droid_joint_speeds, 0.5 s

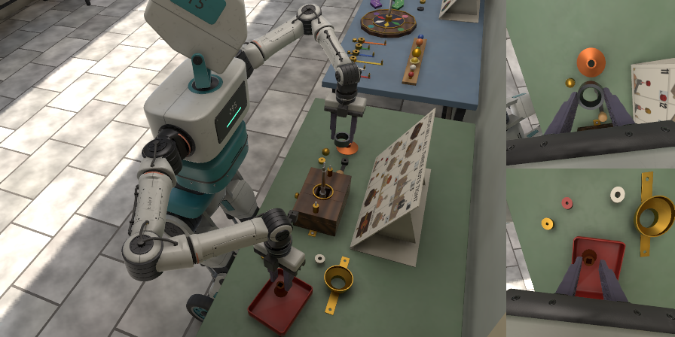R joints 94 68 -99 113 -91 84 -31, 411 -326 65, 0 1 -100, 97 -25 0, 36. L joints 114 55 -117 112 101 -79 -37, 425 262 108, 0 0 -100, 100 1 0, 54. Torso joints 324. Base. Camera 650 -856 1093, -33 62 -71, 92 39 -8

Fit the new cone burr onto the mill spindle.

[-0.05, -0.05, 0.08, -0.71, 0.24, -0.38, 0.17, 0.62, -0.01, 0.00, -0.01, 0.01, -0.01, 0.01, 0.00, 0.66, 0.005, 0.000, 0.000, 0.000]
